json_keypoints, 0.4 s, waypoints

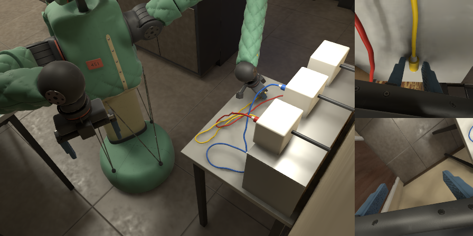R 728 -136 412, 0 0 -100, 0 100 0, 110. L 514 597 19, 2 50 -87, -100 4 0, 32. Base. Camera 1216 -80 974, -62 22 -76, 44 89 -10
{"right": {"points": [727.9, -135.3, 532.3, 727.6, -200.5, 412.5, 727.6, -70.5, 412.2]}, "left": {"points": [511.0, 537.1, 122.9, 487.3, 598.2, 19.1, 539.7, 596.0, 19.0]}, "base": [0.0, 0.0, 0.000]}

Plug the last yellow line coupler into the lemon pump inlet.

{"right": {"points": [727.7, -135.0, 532.3, 727.5, -200.2, 412.4, 727.5, -70.2, 412.2]}, "left": {"points": [510.9, 537.4, 120.7, 503.2, 597.9, 16.9, 523.7, 597.0, 16.9]}}
